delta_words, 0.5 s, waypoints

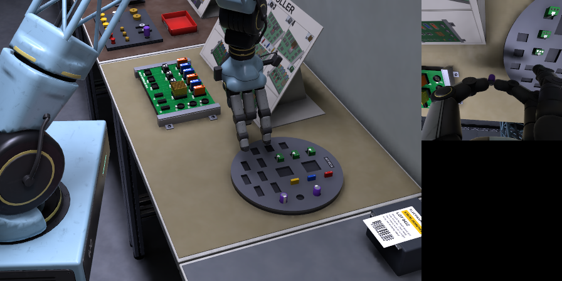R 68 839 1162, 0 100 3, 34 3 -94, 8, tips 0 -17 158, 30 94 176, 0 14 160, -30 108 170. Camera 919, 0 62 79, 100 0 0

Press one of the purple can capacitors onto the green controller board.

R left 61 down 4 away 102 tipaway 2 ccw 1 tipleft 1 close 8t500505497i500500500m500492496r500500500
